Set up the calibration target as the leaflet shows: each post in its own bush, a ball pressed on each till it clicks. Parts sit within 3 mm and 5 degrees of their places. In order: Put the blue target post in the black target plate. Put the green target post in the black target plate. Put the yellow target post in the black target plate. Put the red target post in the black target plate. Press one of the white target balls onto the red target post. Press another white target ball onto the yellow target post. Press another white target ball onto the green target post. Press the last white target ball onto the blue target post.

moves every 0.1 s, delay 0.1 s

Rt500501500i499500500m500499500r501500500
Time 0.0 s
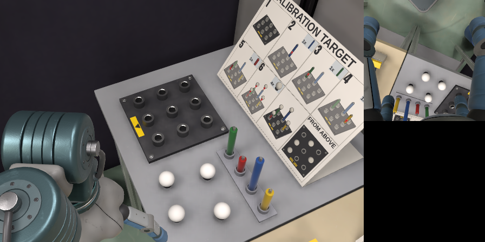C552 R467642302500600500492500600160t500407658i593500658m500593658r407500658e462591231

R503500502500501500500t500512500i488500500m500488500r512500500
R507500504500502500500
R513501510500504500500t500511499i489500499m500489499r511500499
R519501516500507500500t500511499i490500499m500490499r510500499
R526500521500509500500t500512500i489500500m500489500r511500500
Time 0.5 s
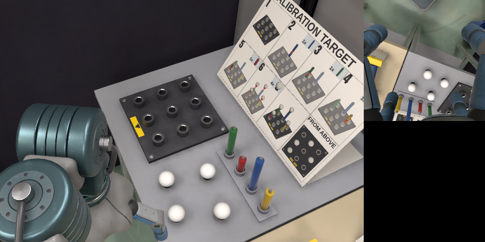C552 R472642306500600500498500600137t500423657i579500657m500579657r421500657e463591236

R531500525500510500500t500512500i488500500m500488500r512500500
R535500528500511499500t500513500i488500500m500488500r512500500
R537501530501512499500t500512500i488500500m500488500r512500500
R537503530501512499500t500512500i488500500m500488500r512500500
R536503528500512499500t500512500i488500500m500488500r512500500
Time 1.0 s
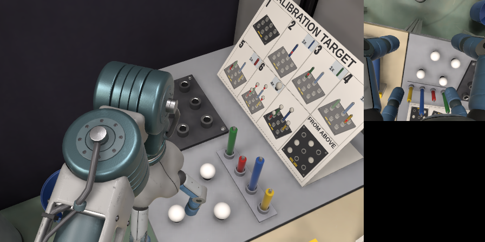C552 R489642320499600500518500598099t500443657i561500658m500561658r439500658e469594254

R533503526500511499500t500512500i488500500m500488500r512500500
R529501523501510499500t500512500i488500500m500488500r512500500
R522500517501507499500t500512500i488500500m500488500r512500500
R516500511501505499500t500505500i488500500m500488500r512500500
R509500505t500504500i495500500m500494500r506500500
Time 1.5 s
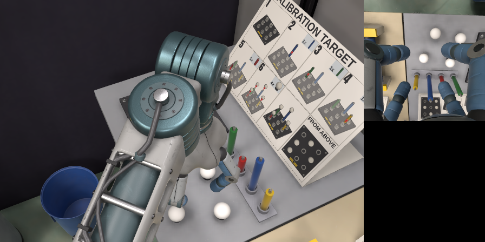C552 R503643331500600500533500594064t500460657i543500658m500543658r457500658e475599268

Rt500502500i494500500m500494500r506500500
Rt500505499i493500498m500493498r507500498
R500500500t500513496i481500494m500481494r519500494
Rt500500501i499500500m500499500r501500500
Rt500496502m500505502r495500502
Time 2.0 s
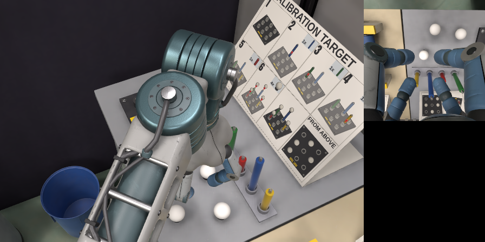C552 R504643331500600500534500594040t500469656i529500655m500529655r471500655e476599268

R501500499t500493502
R501500499500501500500i504500501 B500500501
B500500502
B500500503
R501499499 B500500504
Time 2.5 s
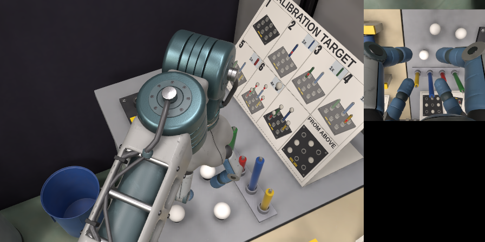C552 R504643332500600500534500594056t500462658i537500657m500537658r463500658e476599268

R502499498 B500500504
R502500498 B500500505
R502500497500501500500 B500500505
R503500497 B500500506
R504500496500501500500 B500500507
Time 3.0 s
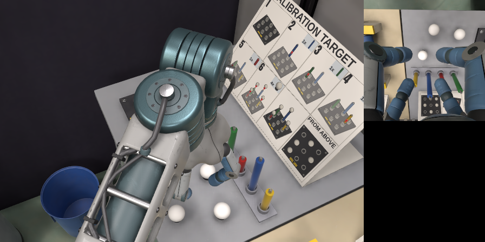C552 R503643332500600500533500594056t500462658i537500657m500537658r463500658e475599269

R504500496 B500500507
R504500495500502500500 B500500508
R505500494 B500500508
R506500494500502500500 B500500509
R506500494 B500500510
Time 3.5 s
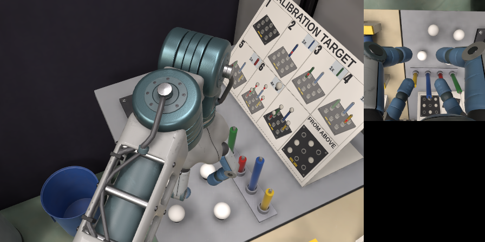C552 R503643332500600500533500594056t500462658i537500657m500537658r463500658e475599269

R506500494500502500500 B500500511
R507500493500502500500 B500500511
R508500493500502500500 B500500511
R508500492500502500500 B500500512
R508500492500503500500 B500500513
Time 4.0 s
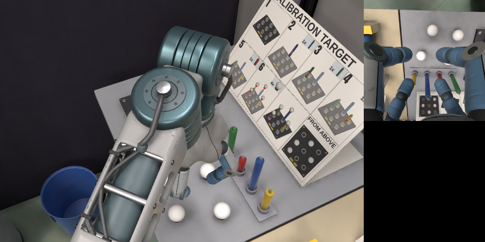C552 R502643333500600500532500595056t500462658i537500657m500537658r463500658e475599269

R508499491500503500500 B500500513
R509499491500503500500 B500500513
R509500490500503500500 B500500514
R510500490500503500500 B500500515
R510500490499502500500 B500500516
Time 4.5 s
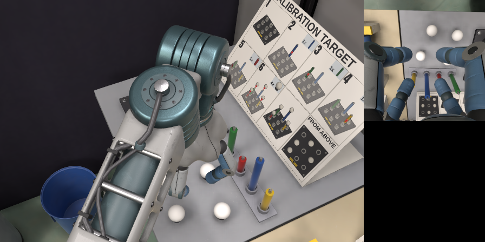C552 R502643333500600501533499595056t500462658i537500657m500537658r463500658e474598270

R510500490499503500500 B500500516
R511500489500503500500 B500500517
R512500488500503500500 B500500517
R512500488500504500500 B500500517
R512500488500504500500 B500500518
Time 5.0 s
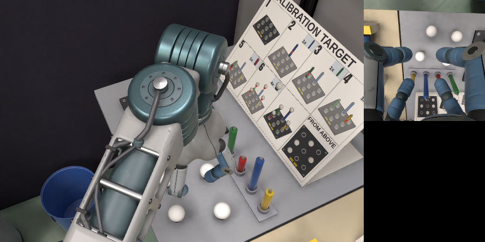C552 R501643334500600500532500595056t500462658i537500657m500537658r463500658e473598271

R512499487500504500500 B500500519
R513499486500504500500 B500500519
R513500487500504500500 B500500519
R514500486500504500500e506502490 B500500520
R514500486500504500500 B500500520
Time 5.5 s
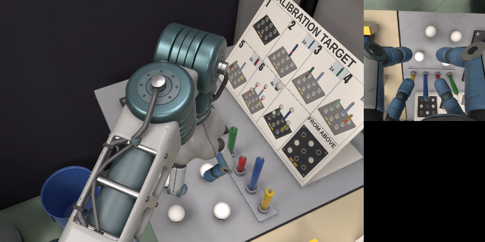C552 R501643334500600500532500595056t500462658i537500657m500537658r463500658e473597271

R514500486500504500500 B500500520
R514500486500504500500 B500500521
R515500485500504500500 B500500522
R515500485500504500500 B500500522
R515500485500504500500 B500500522
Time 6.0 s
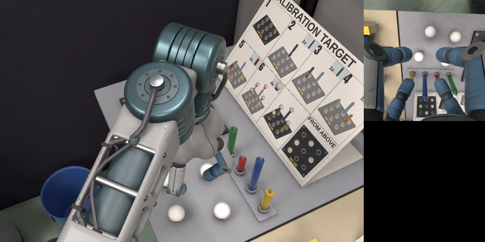C552 R501643334500600500531500595056t500462658i537500657m500537658r463500658e472597271

R516500484500505500500 B500500522
R516500484500505500500 B500500523
R516500484500505499500 B500500523
R516499484500505499500 B500500523
R517499483499505500500 B500500523
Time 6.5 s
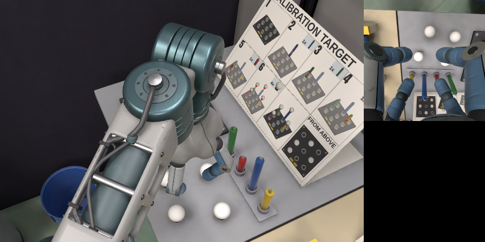C552 R501643335501600501531499595056t500462658i537500657m500537658r463500658e471596271

R517500483499505500500 B500500524
R517501484500505500500 B500500524
R517500483500505500500 B500500524
R517499483500505500500 B500500524
R517500483500505500500 B500500525
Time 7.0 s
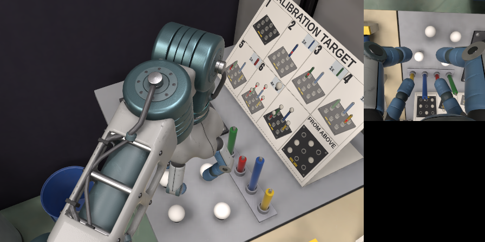C552 R501643335500600500531500595056t500462658i537500657m500537658r463500658e470596272

R517500482500505500500 B500500525
R518500482500505500500 B500500525
R518500482500505500500 B500500525
R518500482500505500500 B500500525
R518499482500505500500 B500500525
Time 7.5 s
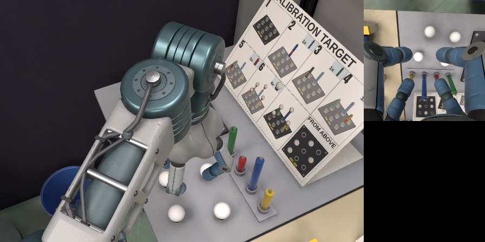C552 R500643335500600500531500595056t500462658i537500657m500537658r463500658e469595272

R518499482500506500500 B500500525
R518500482500506500500 B500500526
R518500482500505500500 B500500526
R518500482499505500500 B500500525
R519500482499505500500e508501489 B500500525
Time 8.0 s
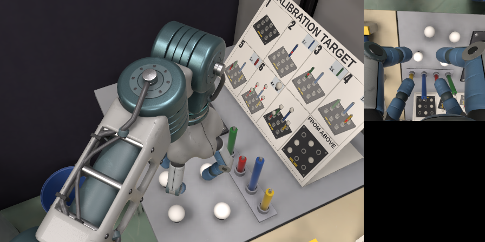C552 R500643335500600500531500595056t500462658i537500657m500537658r463500658e467595273

R519500481500506500500e508501488 B500500525
R518500481500506500500 B500500525
R517500482500505499500 B500500525
R518500483500505499500 B500500526
R519500482500505500500 B500500525
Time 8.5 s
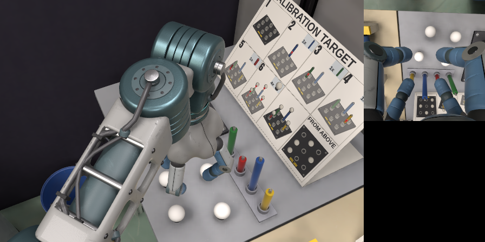C552 R501643334501600500531500595056t500462658i537500657m500537658r463500658e467595273

R518500482500505500500 B500500525
R518500482500506500500 B500500525
R518500482500506500500 B500500525
R518500482500505500500 B500500524
R518500482500505500500 B500500524
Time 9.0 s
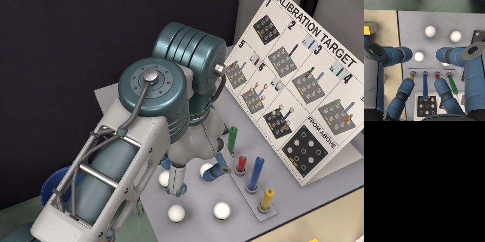C552 R501643334500600500531500595056t500462658i537500657m500537658r463500658e465594274

R518499482500505500500 B500500524
R517500483500505500500 B500500524
R517500483499505500500 B500500524
R517500483499505500500 B500500523
R517500483500505500500 B500500523
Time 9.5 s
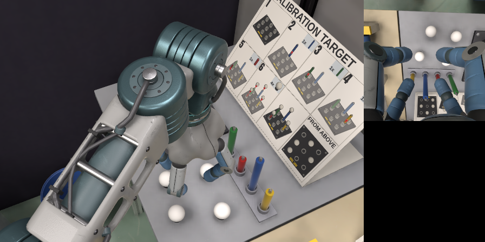C552 R501643334500600500531500595056t500462658i537500657m500537658r463500658e464594275

R517500483500505500500 B500500523
R516500483500505500500 B500500523
R516500483500505500500 B500500522
R516500483500505500500 B500500522
R516499484500505499500 B500500521
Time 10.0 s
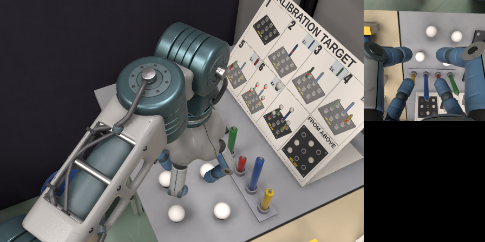C552 R501643333500600500532500595056t500462658i537500657m500537658r463500658e462594275

R516500485500505499500 B500500521
R516500485500504500500 B500500521
R515500484500504500500 B500500521
R514500485500504500500e507501491 B500500520
R514500485500505500500 B500500519
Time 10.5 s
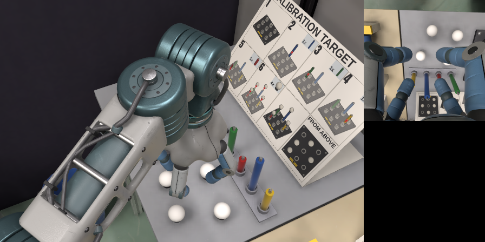C552 R502643333500600500532500595056t500462658i537500657m500537658r463500658e462594275

R515500485500505500500 B500500519
R514500486500504500500 B500500519
R513500487500504500500 B500500518
R514500486500504500500 B500500518
R513500486500504500500 B500500517
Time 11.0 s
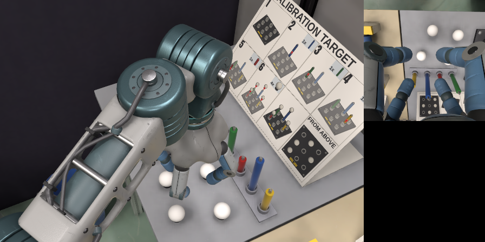C552 R502643333500600500533500594056t500462658i537500657m500537658r463500658e461594276

R512499487500503500500 B500500517
R512499488500503500500 B500500516
R512500488499504500500 B500500516
R512501488499504500500 B500500515
R511500489500503500500 B500500514
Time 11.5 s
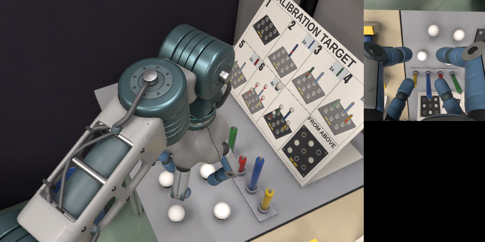C552 R503643332500600500533500594056t500462658i537500657m500537658r463500658e460594277

R511500489500503500500 B500500514
R511500489500503500500 B500500514
R510500490500503500500 B500500513
R509500490500503499500 B500500512
R509500490500503499500 B500500512
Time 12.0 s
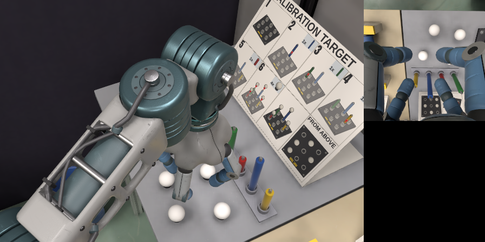C552 R503643332500600500534500594056t500462658i537500657m500537658r463500658e460594277

R509500491500503500500 B500500511
R508499492500503500500 B500500510
R508499492500502500500 B500500510
R507500492500502500500 B500500510
R507500493500502500500 B500500509
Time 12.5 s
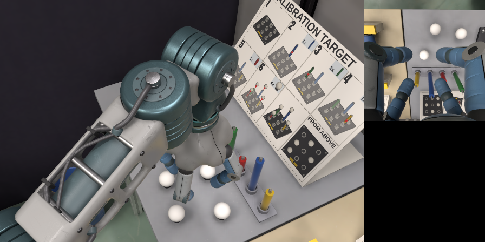C552 R504643331500600500534500594056t500462658i537500657m500537658r463500658e459594277

R507500493500502500500 B500500508
R506500493500502500500 B500500507
R506500494500502500500 B500500506
R505500495 B500500506
R505500495500501500500 B500500506
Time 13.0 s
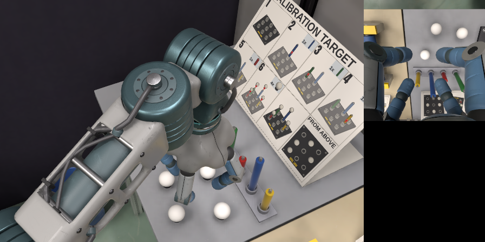C552 R505643331500600500535500594056t500462658i537500657m500537658r463500658e459594277

R504500496500501500500 B500500505
R504500496500502500500 B500500504
R503500496 B500500503
R503500497 B500500503
R502500498
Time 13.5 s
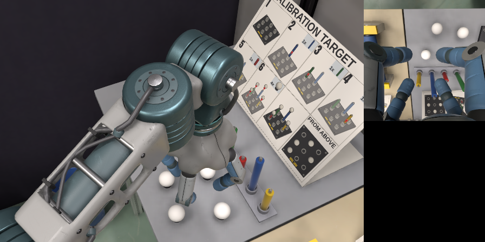C552 R505643330500600500535500594056t500462658i537500657m500537658r463500658e459594277

R502500498500501500500 B500500501
hold
R497500503500499500500
R494500505 B501500500
R495500503 B502500500
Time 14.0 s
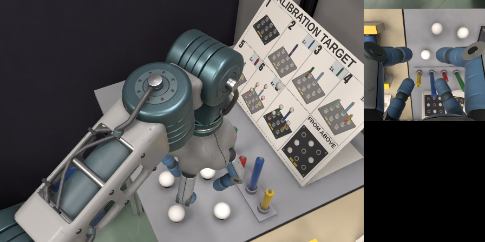C552 R504643331500600500535500594056t500462658i537500657m500537658r463500658e459594277

R498499499 B503500500
R500499496 B504500500
R500500495 B504500500
R499500495 B505500500
R499500493 B506500500
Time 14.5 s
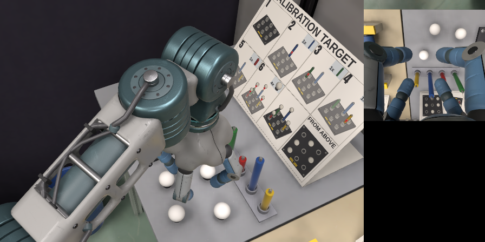C552 R504643331500600500534500594056t500462658i537500657m500537658r463500658e458593278

R500500492 B507500500
R500500491 B508500500
R500500491 B509500500
R499500491 B510500500
R499500490 B510500500
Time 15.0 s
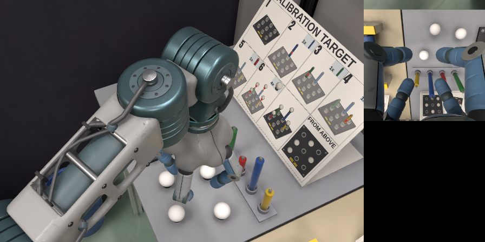C552 R504643331500600500534500594056t500462658i537500657m500537658r463500658e457593279

R499500488 B511500500
R500500487e500499488 B512500500
R500500487 B512500500
R500499486 B513500500
R499499486 B514500500
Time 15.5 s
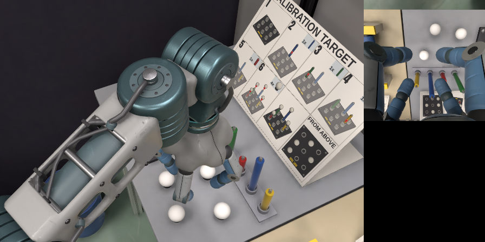C552 R504643331500600500535500594056t500462658i537500657m500537658r463500658e455592279

R499500487 B514500500
R499500485 B514500500
R499500483 B515500500
R499500484 B516500500
R499500484 B516500500
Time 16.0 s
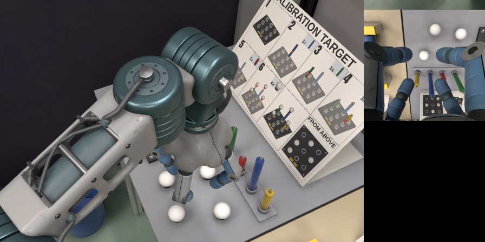C552 R504643331500600500534500594056t500462658i537500657m500537658r463500658e453591282

R500500483 B516500500
R500500482 B516500500
R499500483 B516500500
R499499482 B517500500
R499499482 B517500500
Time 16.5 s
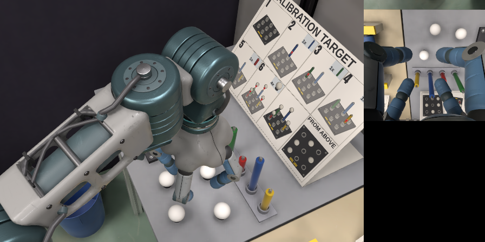C552 R504643331500600500534500594056t500462658i537500657m500537658r463500658e450591284

R499500482 B517500500
R499500482 B517500500
R499500482 B518500500
R499500482 B517500500
R499500482 B517500500
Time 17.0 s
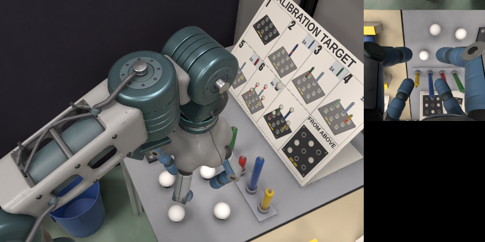C552 R504643331500600500534500594056t500462658i537500657m500537658r463500658e447591288

R500500481 B517500500
R500500483 B517500500
R499500483 B516500500
R499500483 B516500500
R499500483 B516500500
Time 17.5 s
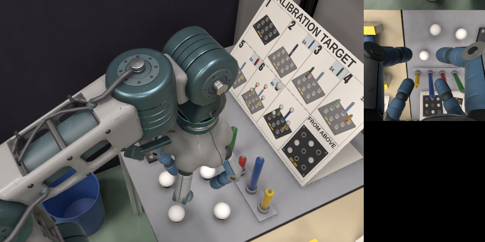C552 R504643331500600500535500594056t500462658i537500657m500537658r463500658e444591293

R500500484 B516500501
R499499484 B515500501
R499499484 B515500500
R499500485 B514500500
R500500486e497500491 B514500500
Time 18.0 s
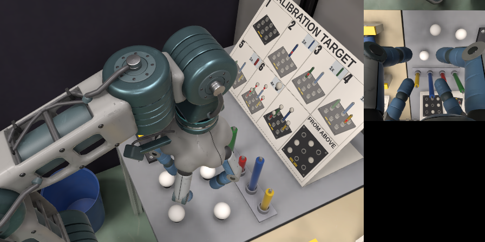C552 R504643331500600500534500594056t500462658i537500657m500537658r463500658e441592297

R500500487 B513500500
R500500487 B512500500
R499500488 B512500500
R499500488 B511500500
R499500489 B510500500
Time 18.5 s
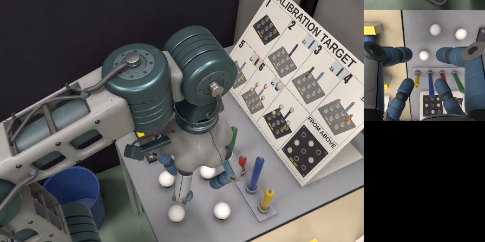C552 R504643331500600500534500594056t500462658i537500657m500537658r463500658e440592301

R500500489 B510500500
R500500491 B509500500
R500500493 B508500500
R500499492 B507500500
R499499493 B507500500
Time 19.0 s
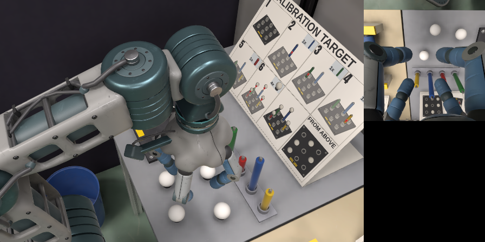C552 R504643331500600500534500594056t500462658i537500657m500537658r463500658e438592304

R499500494 B506500500
R500500495 B505500500
R500500495 B504500500
R500500497
R500500498 B502500500
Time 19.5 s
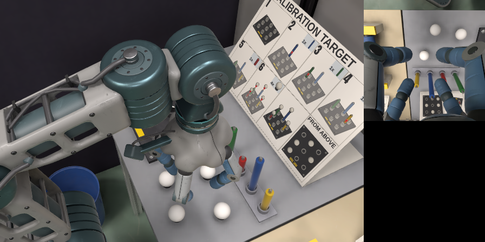C552 R504643331500600500534500594056t500462658i537500657m500537658r463500658e437592306

hold
R500500500
hold
hold
hold
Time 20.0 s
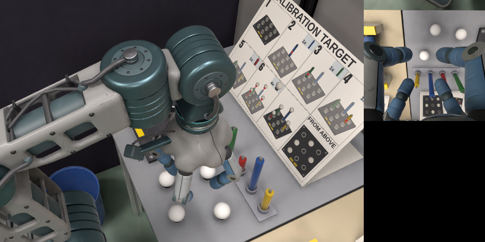C552 R504643331500600500534500594056t500462658i537500657m500537658r463500658e437592306

R503502503t500503500i498500500m500497500r503500500
R508505505t500507498i491500498m500489497r511500497
R515508509t500503500i498500500m500498500r502500500
R521510513t500509497i487500496m500487495r513500495
R528512517t500498501i503500501m500503501r497500501
R532515520
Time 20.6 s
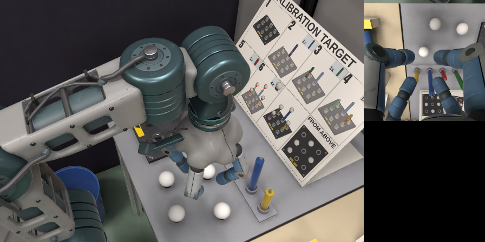C552 R509646334500600500534500594043t500468657i531500656m500530656r470500656e443591309

R534517522
R534517523i503500501
R533516522500499499500
R532515522
R529514519m500501500r499500500
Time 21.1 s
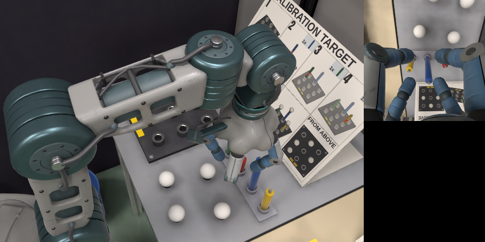C552 R528655347499600500534501594049t500465658i534500657m500534657r466500657e464592321

R524513517
R517509512
R511506507
R506503503
hold
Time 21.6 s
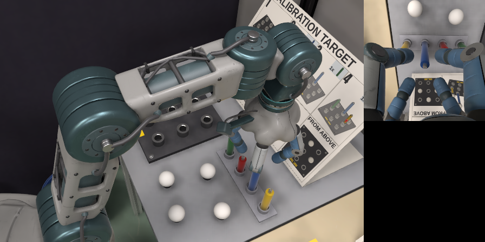C552 R538660354500600500534500594050t500465658i534500657m500535657r465500657e472595326

hold
hold
hold
R500503500
R500507500t500501500i499500500m500499500r501500500
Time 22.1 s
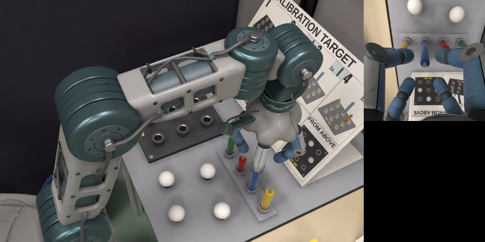C552 R538661354500600500534500594050t500465658i534500657m500535657r465500657e472595326

R500512502t500505498i494500498m500494498r506500498
R501516503t500503500i497500500m500497500r503500500
R501521502t500509497i487500495m500487495r513500495
R501523500t500502501i498500501m500498501r502500501
R500523499t500507498i489500497m500489497r511500497
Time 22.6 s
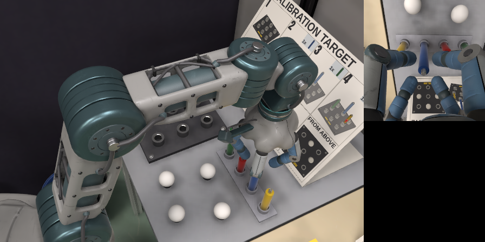C552 R539670354500600500533500594034t500473656i526500655m500526655r474500655e473595327

R500520499t500500502i502500503m500502503r498500503
R500515499t500506498i491500497m500491497r509500497
R500510499t500497501i503500502m500504502r496500502
Rt500497501i504500502
R500501500
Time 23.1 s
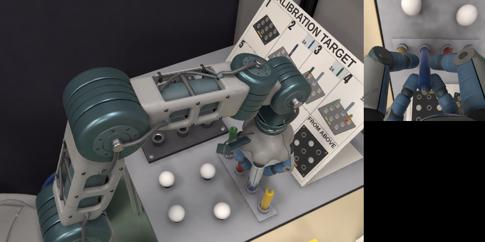C552 R539677354500600500533500594029t500475656i522500656m500523656r477500656e474596327

Rt500499501r497500501
hold
Ri501500500
Rt500505500i494500500m500496501r504500501
Ri494500500
Rt500505500i494500500m500495500r505500500
Rt500505500i494500500m500494500r506500500
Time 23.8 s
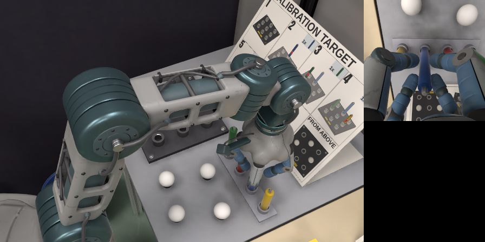C552 R539677354500600500533500594028t500477658i522500658m500524658r476500658e474596327

Rt500505500i494500500m500494500r506500500
Rt500505500i494500500m500494500r506500500
Rt500505500i494500500m500494500r506500500
Rt500505500i499500500m500499500r501500500
Rt500505497i490500495m500490495r510500495
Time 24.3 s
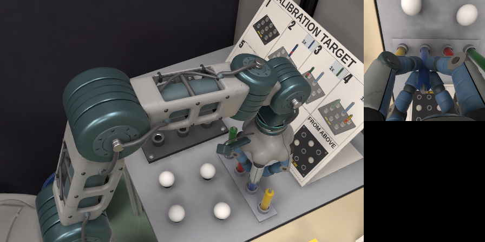C552 R539677354500600500533500594015t500483658i516500659m500517659r482500659e474596327

Rt500516490i473500483m500473483r527500483
Rt500526482i460500469m500460469r540500469
Rt500528480i457500464m500457464r543500464
Rt500527481i458500465m500457465r543500465
hold
Rt500526482
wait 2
R500497500
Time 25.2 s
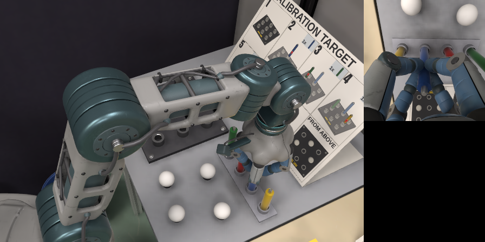C552 R539677354500600500533500594011t500486656i514500657m500516657r484500657e474596327

R500494500
R500489500
R500485500
R500480500e499500496
R499476500
